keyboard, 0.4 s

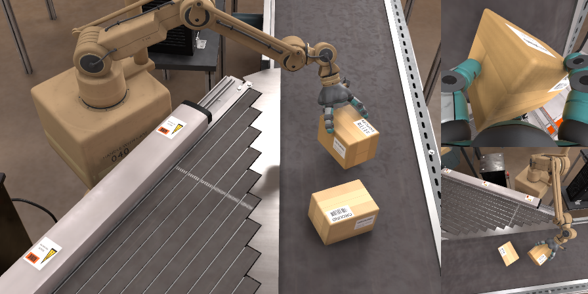R 374 1298 1269, 28 80 -53, 37 -60 -71, 119, tips 0 -58 123, 66 38 120, -66 38 120. Camera 1417, -1 75 66, 100 1 0

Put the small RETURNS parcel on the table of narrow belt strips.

> a70 r11 s44 k3 q3 l2 x15 thumb 0 -2 -1 index -1 1 0 middle 1 1 0
